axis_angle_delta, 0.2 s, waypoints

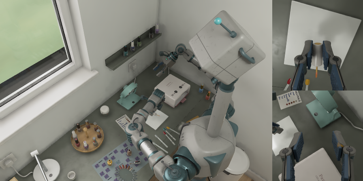R 535 -390 263, 40 59 -70, 82 -57 -1, 50. L 443 -213 66, 17 -3 -98, 14 -99 6, 17. Base. Camera -65 640 1402, 40 -53 -75, -80 -60 0

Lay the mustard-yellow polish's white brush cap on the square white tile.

right position: 0.0 0.0 0.0
left position: -0.2 -0.4 -2.5; rotation: 0.62 -0.12 -0.78 5.4; gripper: 0.0
base: 0.0 0.0 0.0
